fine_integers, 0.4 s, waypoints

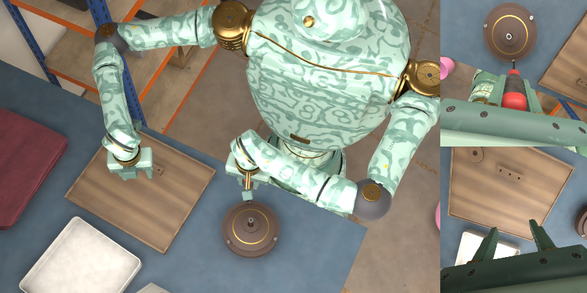R 433 -369 189, 0 0 -100, -45 89 0, 58. L 342 -79 197, -1 0 -100, 10 -99 0, 29. Base. Camera 855 114 1545, -39 -20 -90, -40 92 -4
43309,-36855,18928,-7329,30527,40,5760,34155,-7903,19700,-31374,-1607,102,2878,0,0,0

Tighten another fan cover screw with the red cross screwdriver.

43311,-36862,18923,-7331,30526,38,5760,34238,-7942,19764,-27109,-15939,90,1869,20,5,1
